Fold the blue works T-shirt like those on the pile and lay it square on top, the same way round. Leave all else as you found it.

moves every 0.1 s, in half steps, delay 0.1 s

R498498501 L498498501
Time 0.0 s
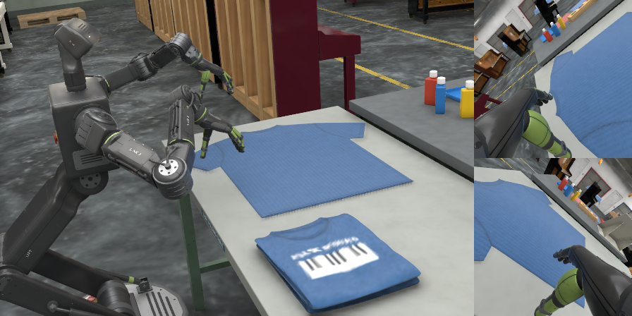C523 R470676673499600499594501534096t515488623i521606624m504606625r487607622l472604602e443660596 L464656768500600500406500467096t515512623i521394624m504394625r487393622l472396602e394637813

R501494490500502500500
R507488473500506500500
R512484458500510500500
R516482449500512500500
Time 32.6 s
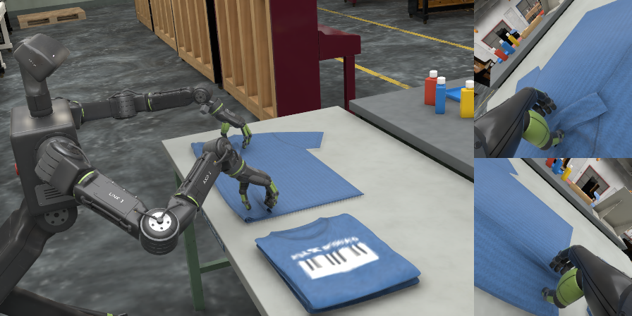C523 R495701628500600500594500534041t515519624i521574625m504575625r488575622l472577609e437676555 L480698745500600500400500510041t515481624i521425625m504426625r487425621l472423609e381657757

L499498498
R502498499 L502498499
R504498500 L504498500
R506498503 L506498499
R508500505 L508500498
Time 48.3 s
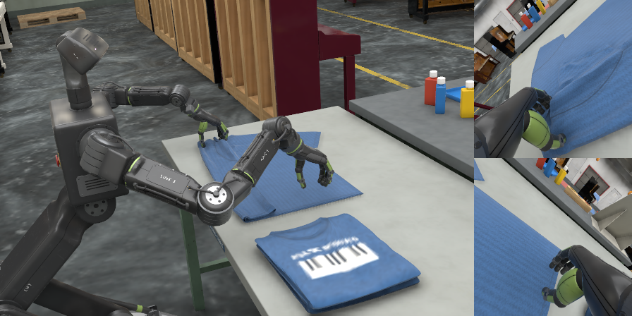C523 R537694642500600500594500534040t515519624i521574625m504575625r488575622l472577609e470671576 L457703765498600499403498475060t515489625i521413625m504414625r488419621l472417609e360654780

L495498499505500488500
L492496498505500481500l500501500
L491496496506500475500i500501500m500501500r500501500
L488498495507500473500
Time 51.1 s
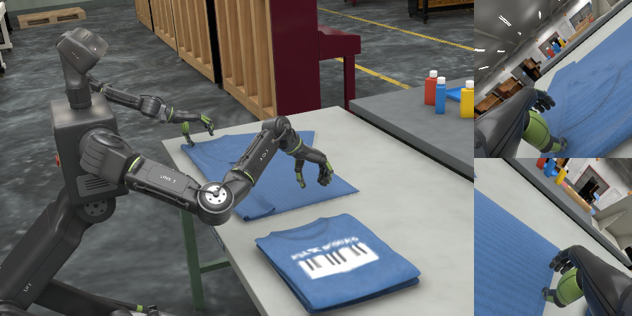C523 R536694643500600500594500534040t515519624i521574625m504575625r488575622l472577609e470671576 L448694763537593509410538477062t515493624i521416625m504416625r488415621l473418609e338640777

R495500499500498500500 L530484499501504502500t500489500i500505500m500505500r500505500
R496500500 L545496501501508506500t500496500i500503500m500503500r500503500
R494500501 L557500501501510509500t500497500
R494500501 L566500501499510510500t500499500i500502500r500502500
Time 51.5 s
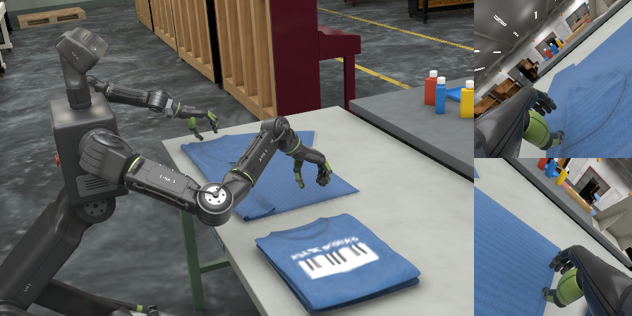C523 R535694643500600500594500535040t515519624i521574625m504575625r488575622l472577609e470671576 L455692764534594508408535481043t515483624i521425625m504425625r488424622l473423609e343644778

R494498501 L571500502499512510500t501493499i500505499m500503499
R494498501500498500500 L577500501500514512500t500498500i500501500m500501500
R493498500 L582500501501514513500i500499500m499499500
R493500500 L586502500501514513500
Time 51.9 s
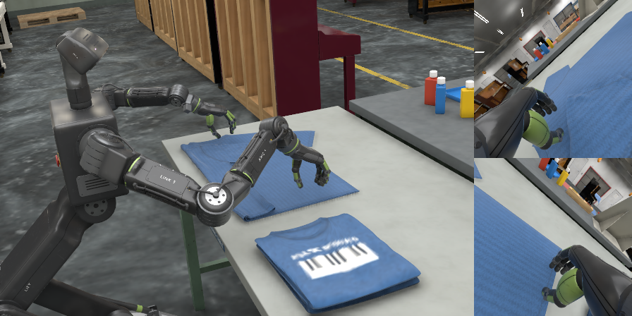C523 R534694644500600500593500536040t515519624i521574625m504575625r488575622l472577609e470672576 L472693764525597504404526490037t515479624i521428625m504427625r488425622l473423609e359656780

R494500501 L589502501500514512500m500499500
R494498501 L589500501500514512500e603508478
R494498501500498500500 L586500500501514513500
R493498500 L583500502503514512500
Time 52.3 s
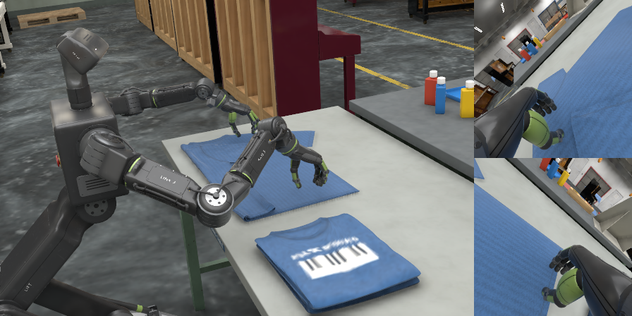C523 R533695644500600500593500536040t515519624i521574625m504575625r488575622l472577609e469672576 L491694765515599501401515501040t515480624i521426625m504425625r488425622l473423609e382661776

R493498500 L578502503502514511500
R494498501 L572502504501512509500
L567500503501510509500
R496498500 L558500503502508508500
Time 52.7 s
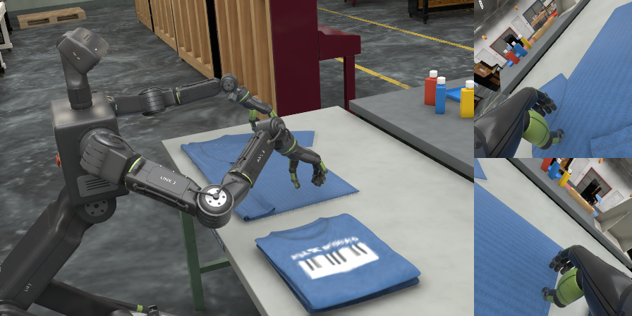C523 R532695645500600500593500536040t515519624i521574625m504575625r488575622l472577609e469672576 L508695765506600499401506511040t515480624i521426625m504425625r488425622l473423609e404659767

R496498500 L549500504501508506500
R496498500 L532500502500506504500
R496498500500498500500 L512498500
hold
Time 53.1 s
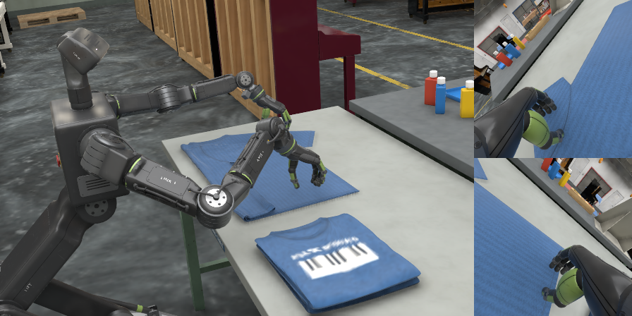C523 R532695645500600500593500536040t515519624i521574625m504575625r488575622l472577609e469673576 L518695765501600499401501517040t515480624i521426625m504425625r488425622l473423609e420654755

R497496499
hold
hold
B501500500
B507500500
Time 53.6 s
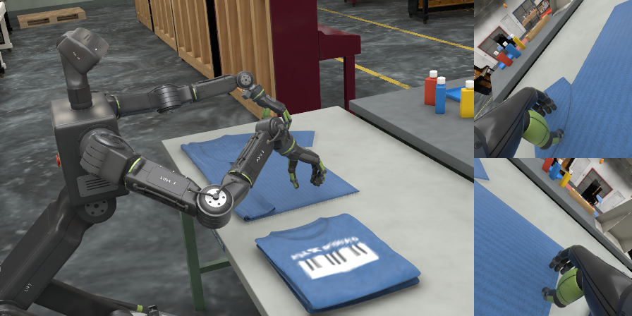C523 R532695645500600500593500537040t515519624i521574625m504575625r488575622l472577609e469673575 L518695766501600499401501517040t515480624i521426625m504425625r488425622l473423609e421654755

B519500500
B532501500
B541501500
B545501501
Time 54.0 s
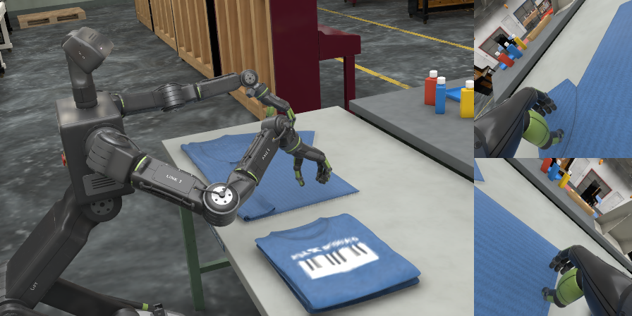C523 R538694647500600500593500537040t515519624i521574625m504575625r488575622l472577609e476673578 L524694768502600500401502517040t515480624i521426625m504425625r488425622l473423609e428654757

B544501501
B537500500
L492492498502500499500 B526500500
B513500500
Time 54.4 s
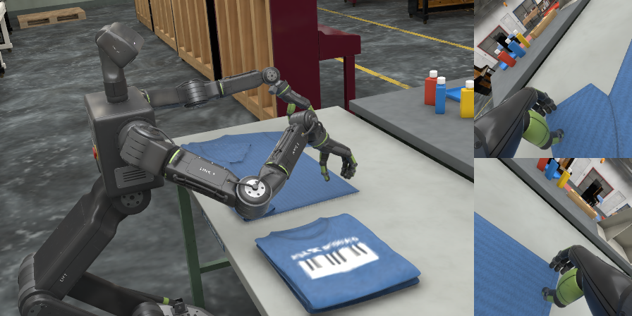C523 R557696655499600500593501537040t515519624i521574625m504575625r488575622l472577609e494673585 L543696775501600499401501517040t515480624i521426625m504425625r488425622l473423609e445654764

hold
hold
hold
hold
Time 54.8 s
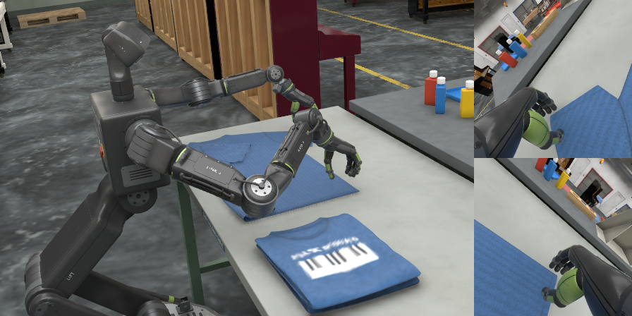C523 R559694655500600500593500537040t515519624i521574625m504575625r488575622l472577609e497673585 L545695776501600500401501517040t515480624i521426625m504425625r488425622l473423609e448654766

hold
hold
hold
hold
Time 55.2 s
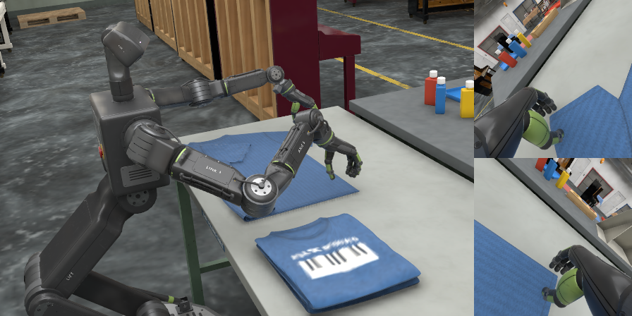C523 R560695655500600500593500537040t515519624i521574625m504575625r488575622l472577609e497673586 L546696776501600500401501517040t515480624i521426625m504425625r488425622l473423609e448654765

hold
R501514497 L496510498
R502530496 L497522495
R502538496 L496528493501500502500
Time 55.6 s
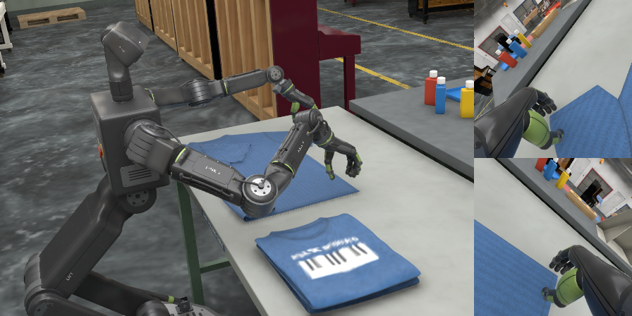C523 R560696655500600500593500537040t515519624i521574625m504575625r488575622l472577609e497673586 L545696776501600500401501517040t515480624i521426625m504425625r488425622l473423609e448654765

R501534497 L496524493
R499520498 L495514496
hold
L497498499
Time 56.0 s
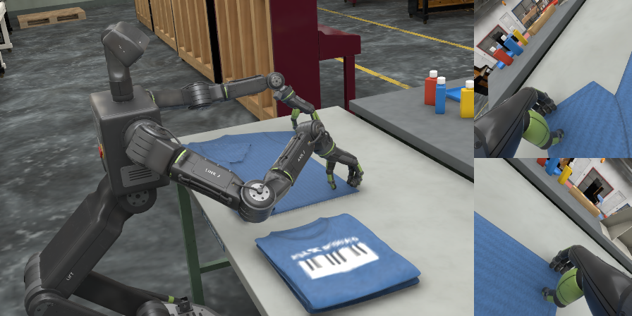C523 R560703655500600500593500537040t515519624i521574625m504575625r488575622l472577609e495676585 L545702775500600500401500517040t515480624i521426625m504425625r488425622l473423609e448657765

L497498499498502501500
hold
L499496498500500500500
hold
